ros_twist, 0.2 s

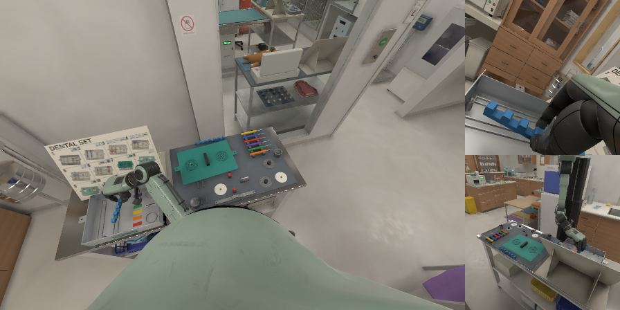R 430 462 961, -6 31 -95, 12 95 30, 1, tips 20 42 148, 22 70 150, 8 54 76, -13 51 67. Base. Camera 102 -8 1699, 57 -6 -82, -11 -99 0

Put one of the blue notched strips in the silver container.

twist: {linear: {x: -0.089, y: 0.173, z: -0.004}, angular: {x: -0.01, y: 0.01, z: 0.70}}
gripper: {position: 0.000}
thumb: {thumb_x: 0.000, thumb_y: 0.000, thumb_z: 0.000}
index: {index_x: 0.000, index_y: 0.000, index_z: 0.000}
middle: {middle_x: 0.000, middle_y: 0.000, middle_z: 0.000}
ring: {ring_x: 0.000, ring_y: 0.000, ring_z: 0.000}
cmd_vel: {linear: {x: 0.000, y: 0.000}, angular: {z: 0.00}}
